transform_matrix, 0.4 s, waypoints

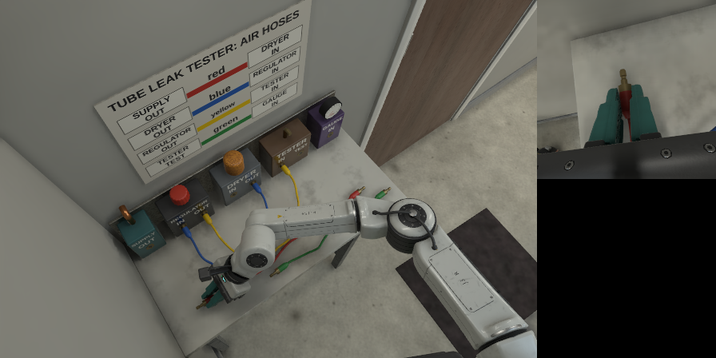R 852 354 38, 3 65 -76, 100 -6 0, 15. Camera 626 328 1041, 37 -25 -90, -58 -82 -1
matrix: 0.046 0.998 0.033 0.852 0.762 -0.056 0.645 0.354 0.646 -0.004 -0.763 0.038; gripper: 0.015

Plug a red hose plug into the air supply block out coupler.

matrix: 0.336 0.924 0.183 0.874 0.688 -0.374 0.623 0.366 0.644 -0.083 -0.761 0.070; gripper: 0.000
